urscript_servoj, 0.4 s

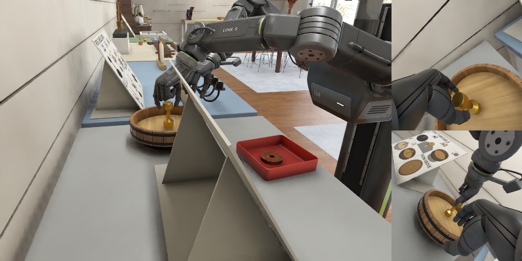R joints -41 144 35 116 43 -12 84, 550 -90 108, 27 21 -94, 74 58 34, 40, tips 13 13 105, 18 65 105, 4 65 105, -10 65 102, -23 68 92. L joints 114 3 -115 62 86 -69 75, 657 -5 109, 0 0 -100, -97 -24 0, 24, tips 13 -14 105, 12 -65 106, 5 -36 62, -8 -33 55, -18 -33 50. Torso joints 540. Base. Camera 758 753 366, -22 -89 -41, -97 23 1
servoj([-0.7111, 2.5051, 0.6121, 2.0188, 0.7535, -0.2061, 1.4632]) # right
rq_move(129) # right
set_thumb([0.013, 0.013, 0.105]) # right
set_index([0.018, 0.065, 0.105]) # right
set_middle([0.004, 0.065, 0.105]) # right
set_ring([-0.010, 0.065, 0.102]) # right
set_little([-0.023, 0.068, 0.092]) # right
servoj([1.9843, 0.0466, -2.0071, 1.0842, 1.5005, -1.2027, 1.3147]) # left
rq_move(178) # left
set_thumb([0.013, -0.014, 0.105]) # left
set_index([0.012, -0.065, 0.106]) # left
set_middle([0.005, -0.036, 0.062]) # left
set_ring([-0.008, -0.033, 0.055]) # left
set_little([-0.018, -0.033, 0.050]) # left
set_torso([0.540])
set_base([0.000, 0.000, 0.0000])

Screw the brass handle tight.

rq_move(128) # right
set_index([0.017, 0.066, 0.105]) # right
set_middle([0.004, 0.066, 0.106]) # right
rq_move(214) # left
set_thumb([0.013, -0.021, 0.105]) # left
set_index([0.013, -0.055, 0.106]) # left
set_middle([0.005, -0.036, 0.061]) # left
set_base([0.000, 0.000, 0.0001])
